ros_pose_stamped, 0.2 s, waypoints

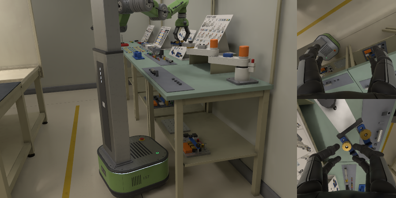R 448 8 1020, 3 9 -100, -96 29 0, 32, tips 19 -24 147, 18 24 147, -18 23 147, -18 -23 147. L 22 539 992, 0 0 -100, 68 73 0, 126, tips 18 74 147, 18 -74 147, -18 -74 147, -18 74 147. Base. Camera -643 -1604 1196, 42 85 -30, 89 -46 -4
right_pose: {position: {x: 0.4483, y: 0.0084, z: 1.0196}, orientation: {x: -0.594, y: 0.803, z: 0.026, w: 0.037}}
right_gripper: {position: 0.0318}
right_thumb: {thumb_x: 0.0190, thumb_y: -0.0239, thumb_z: 0.1469}
right_index: {index_x: 0.0184, index_y: 0.0239, index_z: 0.1467}
right_middle: {middle_x: -0.0184, middle_y: 0.0231, middle_z: 0.1467}
right_ring: {ring_x: -0.0184, ring_y: -0.0235, ring_z: 0.1468}
left_pose: {position: {x: 0.0218, y: 0.5390, z: 0.9920}, orientation: {x: 0.368, y: 0.930, z: -0.001, w: 0.002}}
left_gripper: {position: 0.1261}
left_thumb: {thumb_x: 0.0184, thumb_y: 0.0740, thumb_z: 0.1466}
left_index: {index_x: 0.0184, index_y: -0.0741, index_z: 0.1465}
left_middle: {middle_x: -0.0184, middle_y: -0.0741, middle_z: 0.1465}
left_ring: {ring_x: -0.0184, ring_y: 0.0740, ring_z: 0.1466}
base: {forward: 0.0000, left: 0.0000, turn_left: 0.000}

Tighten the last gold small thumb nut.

right_pose: {position: {x: 0.4483, y: 0.0085, z: 1.0190}, orientation: {x: -0.594, y: 0.803, z: 0.026, w: 0.037}}
right_gripper: {position: 0.0322}
right_thumb: {thumb_x: 0.0189, thumb_y: -0.0243, thumb_z: 0.1472}
right_index: {index_x: 0.0184, index_y: 0.0242, index_z: 0.1469}
right_middle: {middle_x: -0.0184, middle_y: 0.0226, middle_z: 0.1463}
right_ring: {ring_x: -0.0184, ring_y: -0.0227, ring_z: 0.1469}
left_pose: {position: {x: 0.0219, y: 0.5391, z: 0.9919}, orientation: {x: 0.368, y: 0.930, z: -0.001, w: 0.002}}
